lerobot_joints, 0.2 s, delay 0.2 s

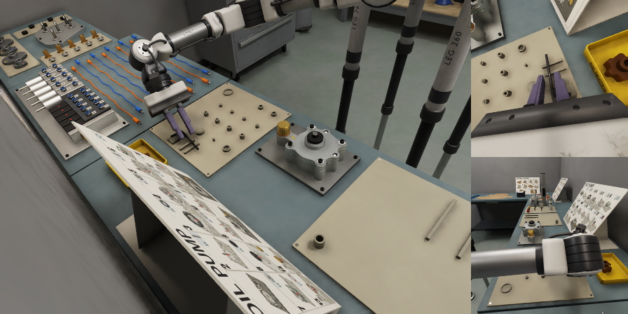R joints 63 74 -83 76 -63 86 -82, 781 -97 25, -4 70 -71, 100 5 0, 20. Torso joints 577. Base. Camera 923 521 527, -28 -65 -71, -85 51 -13
{"j1.pos": 62.9, "j2.pos": 74.2, "j3.pos": -83.0, "j4.pos": 75.9, "j5.pos": -62.8, "j6.pos": 85.8, "j7.pos": -82.0, "grip.pos": 18, "t1.pos": 576.8, "forward.pos": 0.0, "left.pos": 0.0, "turn_left.pos": 0.0}

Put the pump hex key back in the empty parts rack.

{"j1.pos": 63.5, "j2.pos": 76.7, "j3.pos": -81.0, "j4.pos": 76.6, "j5.pos": -60.9, "j6.pos": 88.0, "j7.pos": -80.3, "grip.pos": 18, "t1.pos": 576.8, "forward.pos": 0.0, "left.pos": 0.0, "turn_left.pos": 0.0}
